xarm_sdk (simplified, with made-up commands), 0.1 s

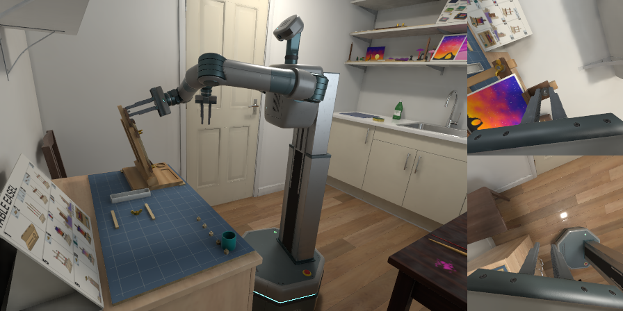R 394 -379 1016, 0 0 -100, -97 26 0, 30. L 807 -21 1137, 93 22 -28, 33 -19 93, 21. Base. Camera 721 1193 1324, -30 -90 -31, -95 30 5
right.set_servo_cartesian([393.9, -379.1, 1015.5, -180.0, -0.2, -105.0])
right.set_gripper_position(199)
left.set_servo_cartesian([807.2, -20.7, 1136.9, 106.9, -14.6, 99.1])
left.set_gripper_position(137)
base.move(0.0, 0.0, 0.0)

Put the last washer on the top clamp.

right.set_servo_cartesian([394.0, -378.9, 1015.6, -180.0, -0.2, -105.0])
left.set_servo_cartesian([808.5, -19.9, 1136.7, 107.0, -14.2, 99.1])
left.set_gripper_position(237)
base.move(-0.2, 0.0, 0.0)
